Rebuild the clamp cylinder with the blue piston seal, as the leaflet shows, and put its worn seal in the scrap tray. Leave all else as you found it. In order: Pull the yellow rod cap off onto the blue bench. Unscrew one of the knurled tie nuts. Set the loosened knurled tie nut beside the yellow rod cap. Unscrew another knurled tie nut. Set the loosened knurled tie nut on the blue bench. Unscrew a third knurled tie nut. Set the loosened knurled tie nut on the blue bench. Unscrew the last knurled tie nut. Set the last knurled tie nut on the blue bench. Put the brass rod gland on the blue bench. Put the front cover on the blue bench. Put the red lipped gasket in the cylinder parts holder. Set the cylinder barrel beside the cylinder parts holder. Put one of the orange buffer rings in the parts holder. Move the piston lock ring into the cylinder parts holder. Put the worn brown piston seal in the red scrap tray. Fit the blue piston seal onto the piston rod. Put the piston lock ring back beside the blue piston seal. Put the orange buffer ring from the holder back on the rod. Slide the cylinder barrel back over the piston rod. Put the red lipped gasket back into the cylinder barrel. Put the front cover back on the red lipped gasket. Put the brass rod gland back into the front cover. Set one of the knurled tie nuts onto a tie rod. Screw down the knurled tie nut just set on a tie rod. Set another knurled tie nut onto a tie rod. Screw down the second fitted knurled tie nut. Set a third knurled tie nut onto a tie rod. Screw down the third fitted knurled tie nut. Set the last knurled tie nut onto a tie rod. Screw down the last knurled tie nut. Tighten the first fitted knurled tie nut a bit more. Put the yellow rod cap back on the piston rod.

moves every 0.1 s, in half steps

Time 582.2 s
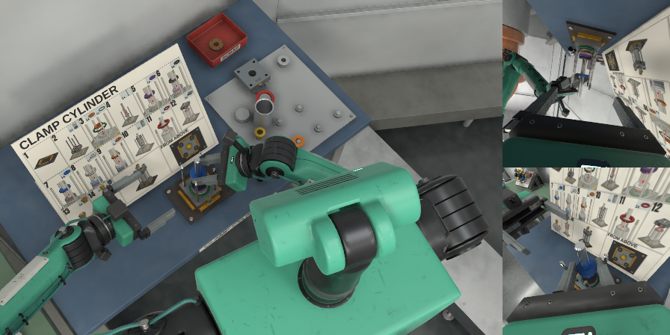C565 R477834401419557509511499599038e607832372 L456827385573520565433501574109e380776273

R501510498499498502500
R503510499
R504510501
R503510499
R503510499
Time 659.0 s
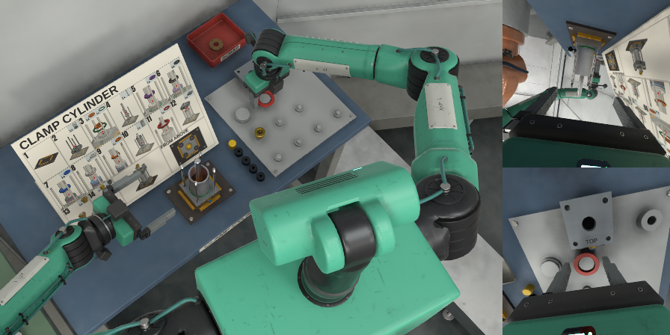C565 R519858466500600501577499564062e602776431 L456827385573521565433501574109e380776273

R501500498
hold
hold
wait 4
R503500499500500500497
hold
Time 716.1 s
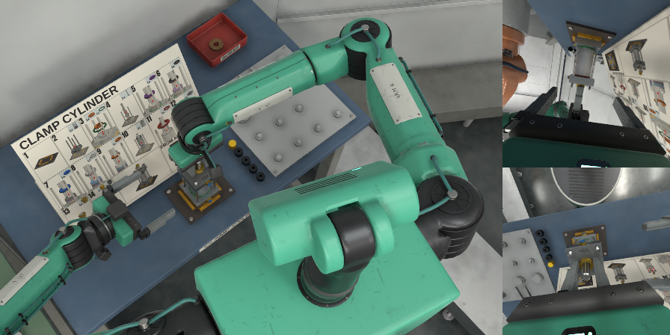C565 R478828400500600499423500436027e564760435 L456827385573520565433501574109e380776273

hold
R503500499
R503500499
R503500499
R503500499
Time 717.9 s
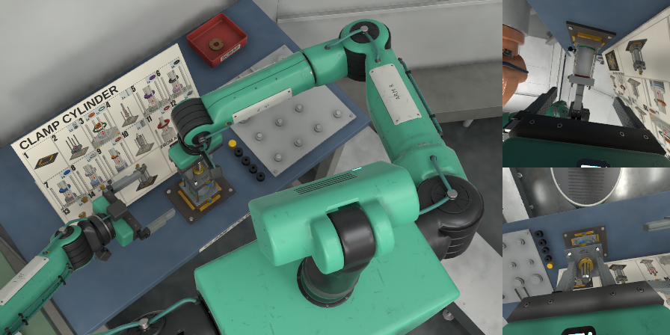C565 R478829400501600499423500436040e564761435 L456827385573520565433501574109e380776273

R503470499
R503452499
R507440498
R520434505
R533440513500500500495
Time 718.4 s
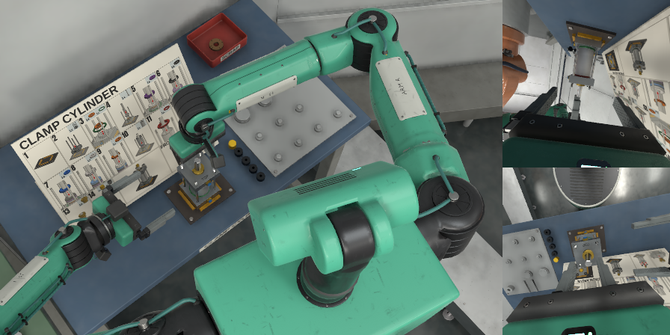C565 R480815401501600499423500436040e565754437 L456827385573520565433501574109e380776273

R554466529
R569492540
R579506546500500500496
R584510545
R579520542
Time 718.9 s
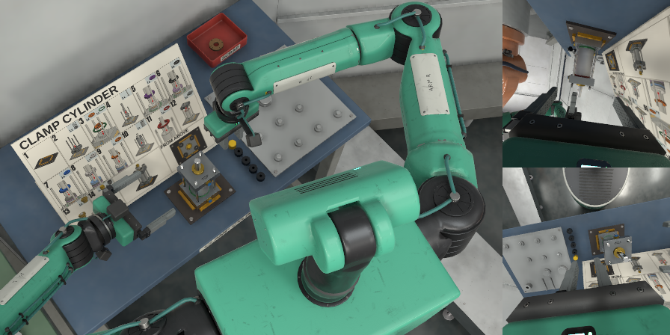C565 R499814412500600499423500436031e585752439 L456827385573521565433501574109e380776273

R573536535
R554558522
R537576508
R526586498
R520586496
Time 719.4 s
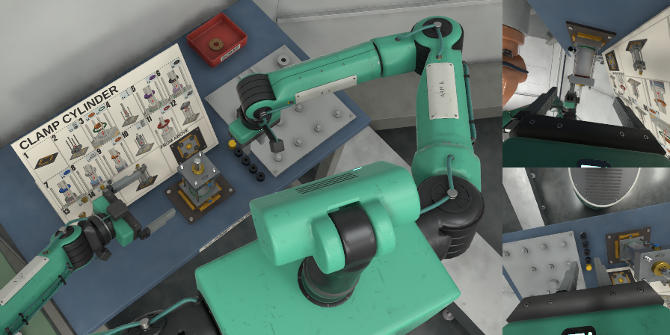C565 R510833416501600499423500436031e599759437 L456827385573521565433501574109e380776273

R515586494
R510584495
R506578496
R504568499e491530495
R503550499e492520497
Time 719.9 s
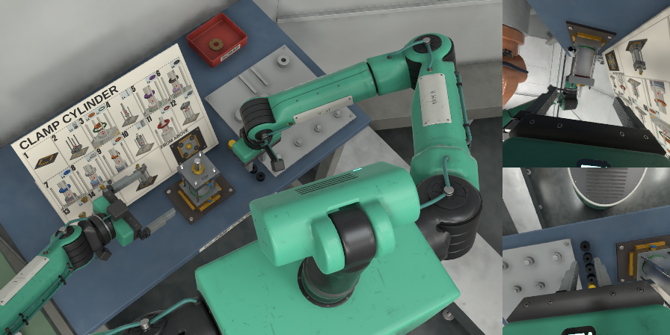C565 R512853415501600499423500436031e599769434 L456827385573521565433501574109e380776273

R502530501
R501514498
hold
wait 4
R500500500
R500502500
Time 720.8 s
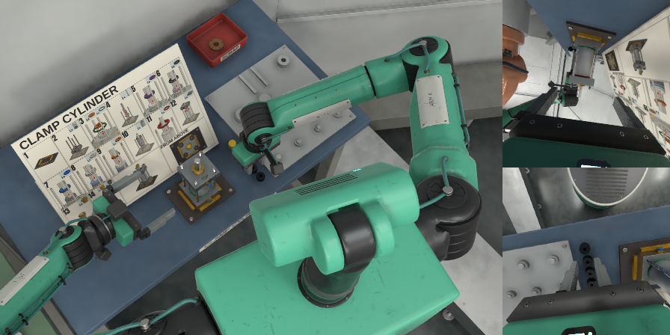C565 R512856415501600499423500436031e598771434 L456827385573521565433501574109e380776273

R501504498
R501506496
R499506497
R499506497
R501508498
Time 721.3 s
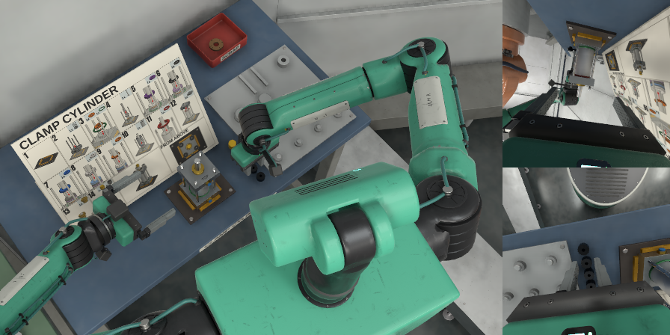C565 R511858415501600499423500436031e597772434 L456827385573521565433501574109e380776273

R503508499
R502506501
R503504499
R503504499
hold
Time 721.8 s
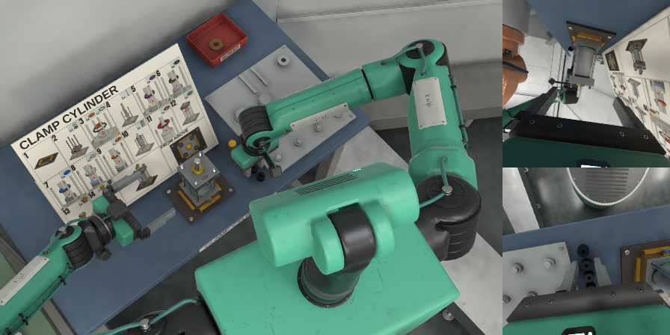C565 R511860415501600499423500436031e597773433 L456827385573521565433501574109e380776273

hold
hold
R503498499499502502482
hold
R503500499500500500500
hold
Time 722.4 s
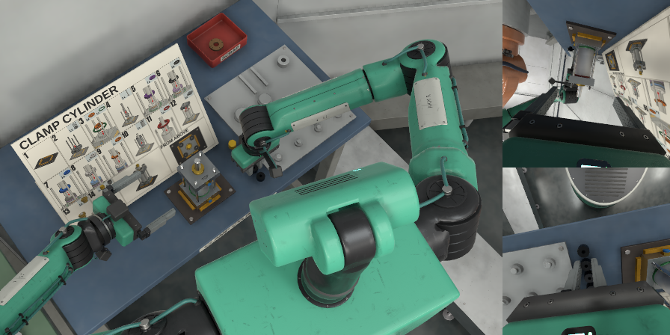C565 R511860415500600499422499437020e597773433 L456827385573521565433501574109e380776273

hold
R501498498500500500492
hold
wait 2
R502486501
R502472501
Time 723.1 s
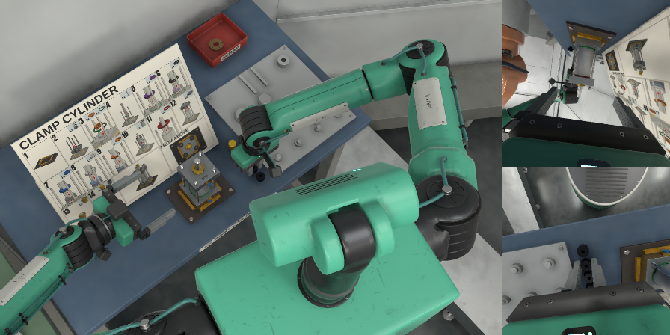C565 R511859415500600499423499437020e597773434 L456827385573521565433501574109e380776273

R501452503
R499436502
R497420501
R496412499
R495410496500498500500
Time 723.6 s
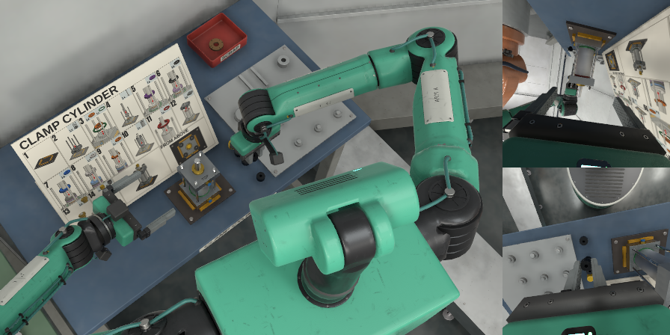C565 R510842416500600499422499437020e599765436 L456827385573520565433501574109e380776273

R489412494500496500500
R482410490500494500500
R476410483500492500500
R469414475500492500500
R458426467500492500500
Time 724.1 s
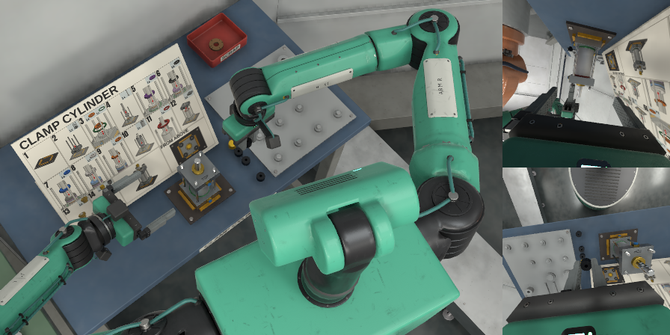C565 R505819413500600499426499433020e594754438 L456827385573521565433501574109e380776273

R447450457500492500500e428472507
R439474450500492500500e416484503
R432490445500494500500e410500497
R431496443500494500500
R429498442499494502500
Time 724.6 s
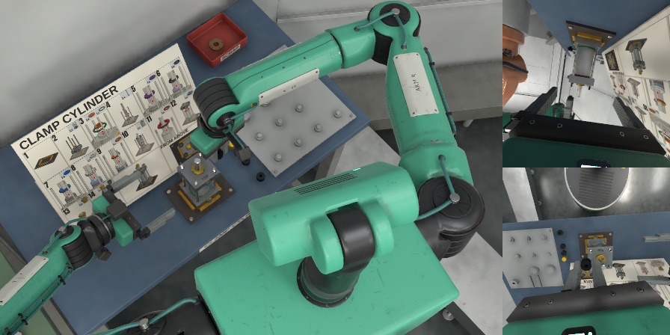C565 R488812400501600499431500428020e572751438 L456827385573520565433501574109e380776273

R432500445499494502500
R452516461
R475538479500496500500
R494540494
R503530499
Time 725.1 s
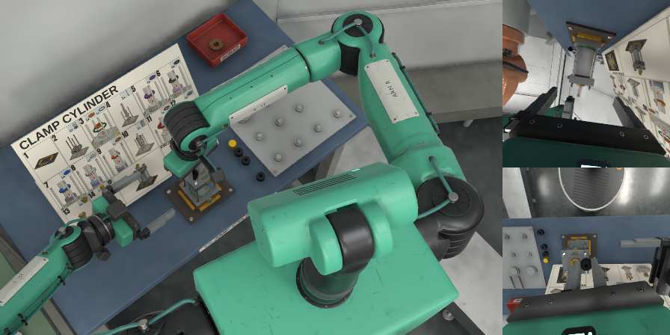C565 R477818391501600499434500425020e559755435 L456827385573520565433501574109e380776273

R504514499
R503504499
hold
hold
hold
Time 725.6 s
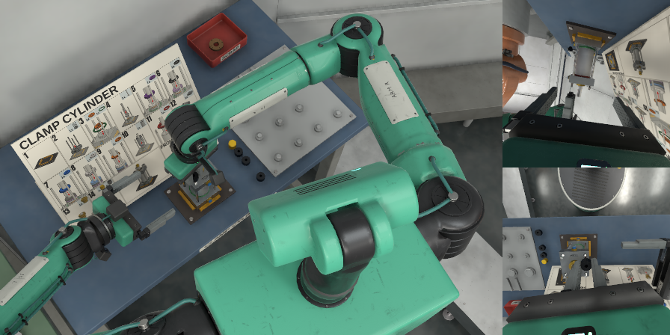C565 R477820391501600499434500425020e559756435 L456827385573520565433501574109e380776273

R504500499
hold
R503502499
R503504499
R505506497
